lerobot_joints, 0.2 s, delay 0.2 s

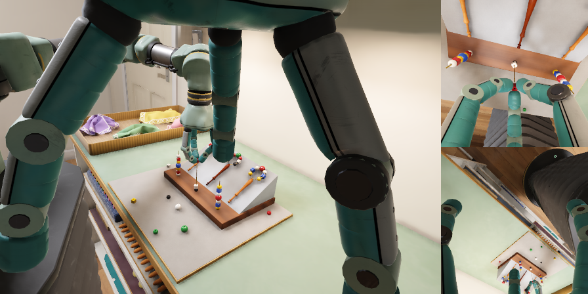R joints 120 42 -78 122 -99 129 96, 330 -170 360, 0 0 -100, -57 82 0, 142, tips 0 -82 147, 71 41 147, -71 41 147. L joints 102 61 -104 113 -118 102 -6, 440 326 136, -1 0 -100, 91 -42 -1, 7, tips 0 11 146, 9 -5 146, -10 -6 145. Torso joints 330. Base. Camera 299 -282 448, 29 87 -41, 95 -29 7
{"right_j1.pos": 120.4, "right_j2.pos": 41.6, "right_j3.pos": -78.2, "right_j4.pos": 122.3, "right_j5.pos": -99.2, "right_j6.pos": 129.0, "right_j7.pos": 96.1, "right_grip.pos": 100, "right_thumb_x.pos": 0.0, "right_thumb_y.pos": -81.8, "right_thumb_z.pos": 146.7, "right_index_x.pos": 70.7, "right_index_y.pos": 40.7, "right_index_z.pos": 146.7, "right_middle_x.pos": -70.7, "right_middle_y.pos": 40.7, "right_middle_z.pos": 146.7, "left_j1.pos": 101.7, "left_j2.pos": 61.0, "left_j3.pos": -103.8, "left_j4.pos": 112.9, "left_j5.pos": -117.9, "left_j6.pos": 102.2, "left_j7.pos": -5.8, "left_grip.pos": 5, "left_thumb_x.pos": 0.0, "left_thumb_y.pos": 11.2, "left_thumb_z.pos": 145.8, "left_index_x.pos": 9.4, "left_index_y.pos": -5.4, "left_index_z.pos": 145.5, "left_middle_x.pos": -10.3, "left_middle_y.pos": -6.0, "left_middle_z.pos": 145.4, "t1.pos": 330.5, "forward.pos": 0.0, "left.pos": 0.0, "turn_left.pos": 0.0}

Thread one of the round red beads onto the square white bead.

{"right_j1.pos": 120.4, "right_j2.pos": 41.6, "right_j3.pos": -78.3, "right_j4.pos": 122.3, "right_j5.pos": -99.2, "right_j6.pos": 129.0, "right_j7.pos": 96.0, "right_grip.pos": 100, "right_thumb_x.pos": 0.0, "right_thumb_y.pos": -81.8, "right_thumb_z.pos": 146.7, "right_index_x.pos": 70.7, "right_index_y.pos": 40.7, "right_index_z.pos": 146.8, "right_middle_x.pos": -70.7, "right_middle_y.pos": 40.7, "right_middle_z.pos": 146.8, "left_j1.pos": 101.5, "left_j2.pos": 61.1, "left_j3.pos": -103.9, "left_j4.pos": 113.0, "left_j5.pos": -118.1, "left_j6.pos": 101.8, "left_j7.pos": -5.5, "left_grip.pos": 2, "left_thumb_x.pos": 0.0, "left_thumb_y.pos": 10.3, "left_thumb_z.pos": 145.0, "left_index_x.pos": 7.4, "left_index_y.pos": -5.4, "left_index_z.pos": 144.5, "left_middle_x.pos": -8.2, "left_middle_y.pos": -4.6, "left_middle_z.pos": 144.4, "t1.pos": 330.5, "forward.pos": 0.2, "left.pos": 0.0, "turn_left.pos": 0.0}
